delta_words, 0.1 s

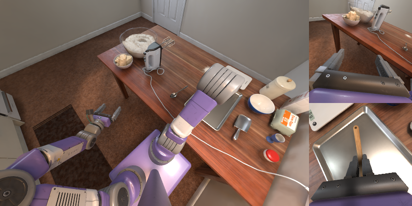R 456 650 406, 50 83 26, 36 7 -93, 15. L -264 590 286, 22 37 90, 97 -5 -22, 94. Camera 690, 0 88 48, 100 0 0

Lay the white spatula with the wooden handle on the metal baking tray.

R left 1 down 13 tipaway 0 close 15 L right 0
